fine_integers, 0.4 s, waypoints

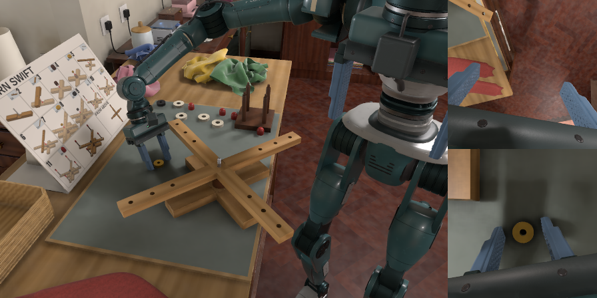R 430 -464 24, 1 38 -93, 100 -1 0, 50. L 503 97 416, 0 0 -100, 0 100 0, 110. Base. Camera 890 199 645, -59 -54 -59, -67 74 0
42977,-46429,2443,-20235,-20012,-3993,5039,50289,9717,41597,-10,31402,2,11000,0,0,0

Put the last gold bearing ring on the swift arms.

42970,-46420,2510,-20239,-20019,-3993,690,50287,9723,41597,-11,31403,1,11000,-12,7,-1
